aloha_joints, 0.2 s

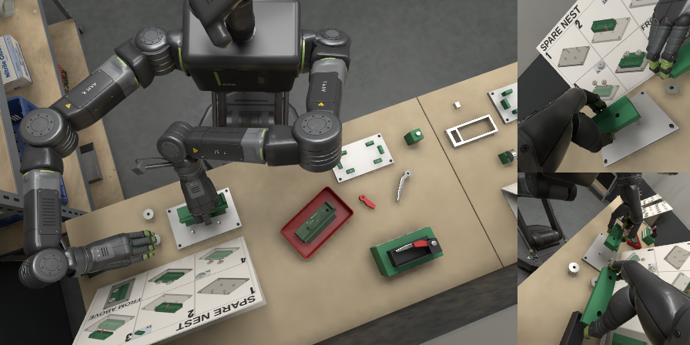R joints 111 44 -95 57 133 -99 -92, 552 -294 84, 0 0 -100, -35 94 0, 96, tips 16 -14 122, 22 113 120, 5 112 123, -12 107 122, -29 105 102. L joints 127 -7 -99 95 79 -97 120, 452 -105 95, 9 4 -99, -93 -35 -10, 33, tips 15 -22 124, 24 -70 125, 6 -71 125, -10 -42 56, -22 -42 51. Torso joints 180. Base. Camera 574 45 1009, -23 0 -97, -1 100 0
[2.208, -0.124, -1.734, 1.664, 1.376, -1.700, 2.086, 0.35, 0.015, -0.022, 0.124, 0.024, -0.070, 0.125, 0.006, -0.071, 0.125, -0.010, -0.042, 0.056, -0.022, -0.042, 0.051, 1.929, 0.763, -1.662, 1.002, 2.314, -1.731, -1.601, 1.00, 0.016, -0.014, 0.122, 0.022, 0.113, 0.120, 0.005, 0.112, 0.123, -0.012, 0.107, 0.122, -0.029, 0.105, 0.102, 0.180, 0.000, 0.000, 0.000]

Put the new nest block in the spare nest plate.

[2.086, -0.162, -1.703, 1.629, 1.258, -1.765, 2.102, 0.19, 0.019, -0.062, 0.108, 0.021, -0.049, 0.118, 0.005, -0.050, 0.117, -0.010, -0.041, 0.056, -0.021, -0.041, 0.052, 1.935, 0.765, -1.660, 1.009, 2.315, -1.733, -1.595, 1.00, 0.014, 0.012, 0.125, 0.020, 0.082, 0.127, 0.005, 0.096, 0.125, -0.012, 0.107, 0.122, -0.029, 0.105, 0.102, 0.179, 0.000, 0.000, 0.000]
